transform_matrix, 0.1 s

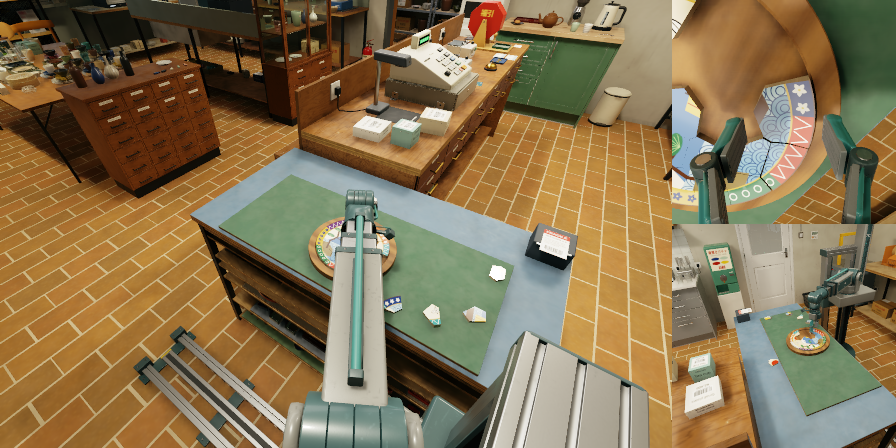R 323 -443 868, 0 0 -100, -59 81 0, 63. Base. Camera 4 102 1601, 43 -60 -68, -81 -59 0
matrix: -0.808 -0.589 0.003 0.323 -0.589 0.808 0.002 -0.443 -0.004 0.000 -1.000 0.868; gripper: 0.063
base: 0.000 0.000 0.000

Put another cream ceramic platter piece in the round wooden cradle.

matrix: -0.808 -0.589 0.003 0.323 -0.589 0.808 0.004 -0.443 -0.004 0.001 -1.000 0.897
